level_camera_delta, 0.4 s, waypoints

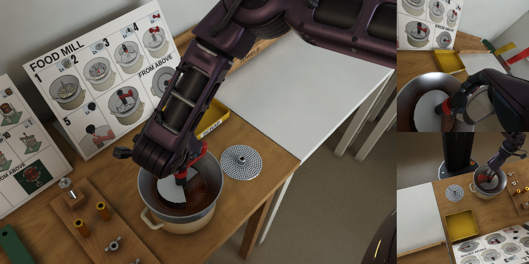R -41 599 379, 0 100 0, 33 0 94, 27, tips 13 20 104, 19 60 105, 4 59 104, -8 34 49, -18 34 44. Base. Camera 804, 0 79 61, 100 0 0

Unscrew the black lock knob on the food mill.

R501501501500461500485t502532487i499484496m500486495r500501499l500500499 B500500500
